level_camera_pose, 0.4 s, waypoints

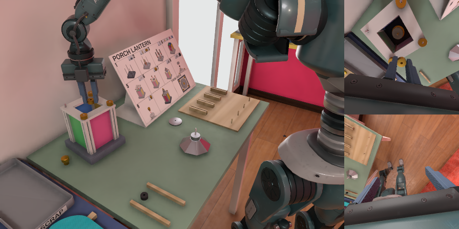R 580 187 910, 0 100 0, 99 0 15, 110. L -246 403 692, 1 100 0, 100 -1 7, 21. Base. Camera 614, 0 55 83, 100 0 0
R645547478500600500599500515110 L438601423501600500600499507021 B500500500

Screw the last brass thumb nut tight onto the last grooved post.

L421599430500600500598500518012
